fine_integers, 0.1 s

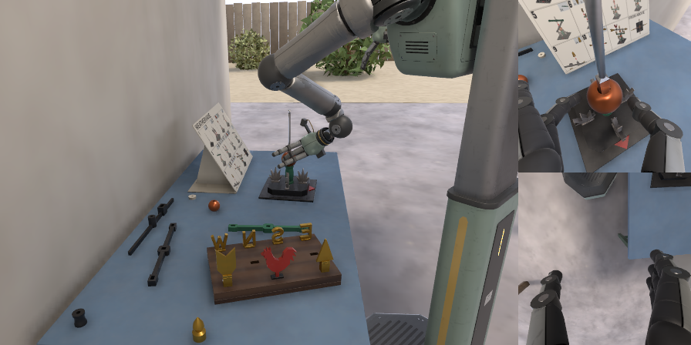R 460 -373 433, 0 0 -100, 76 65 0, 126, tips 0 -75 145, 23 74 147, 0 74 147, -23 74 147. L 517 72 136, 78 16 -61, 12 -99 -11, 69, tips 0 44 145, 23 -103 129, 0 -42 146, -23 -103 129. Base. Camera -440 1050 609, 71 -60 -36, -65 -76 -2
45986,-37259,43308,-13228,-28486,26,12610,0,-7532,14509,2303,7365,14673,0,7365,14673,-2303,7365,14673,51724,7230,13642,-26883,-913,-13088,6861,0,4399,14486,2303,-10267,12903,0,-4232,14650,-2303,-10253,12910,0,0,0

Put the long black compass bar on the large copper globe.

45978,-37234,43320,-13232,-28494,40,12610,0,-7528,14510,2303,7360,14675,0,7360,14675,-2303,7360,14675,48924,6789,15227,-26847,-1750,-12613,7323,0,4699,14486,2303,-10275,12896,0,-4532,14650,-2303,-10290,12869,9,-5,0
